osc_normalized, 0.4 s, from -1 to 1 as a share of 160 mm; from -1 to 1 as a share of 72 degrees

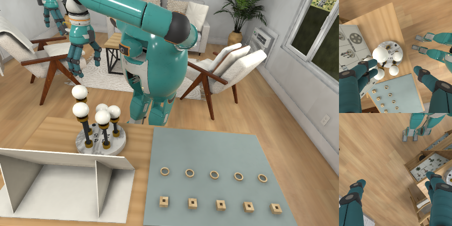R 353 -305 326, 0 0 -100, 0 100 0, 126, tips 0 -75 146, 12 74 147, -12 74 147. L 477 126 316, 1 -1 -100, -97 -24 0, 78, tips 0 49 145, 12 -47 146, -12 -47 147. Base. Camera 833 721 646, -66 -43 -62, -60 79 10

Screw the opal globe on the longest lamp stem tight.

[0.000, 0.000, 0.000, 0.000, 0.000, 0.000, -1.00, 0.000, 0.000, 0.000, 0.000, 0.000, 0.000, 0.000, 0.000, 0.000, -0.384, -0.027, 0.076, 0.000, 0.000, 0.000, -0.26, 0.000, 0.000, 0.000, 0.000, 0.000, 0.000, 0.000, 0.000, 0.000, 0.000, 0.000, 0.000]
